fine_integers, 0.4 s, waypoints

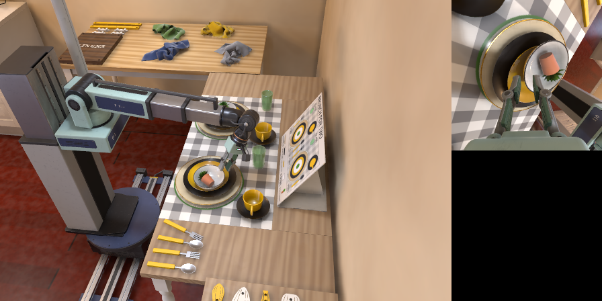R 654 -168 98, -40 -24 -88, -76 -45 47, 22. Camera 855 -1214 1181, -13 72 -68, 99 14 -4
65389,-16757,9811,23395,-13420,-3322,2200

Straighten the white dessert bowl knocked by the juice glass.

64316,-17343,6673,23395,-13420,-3322,2200
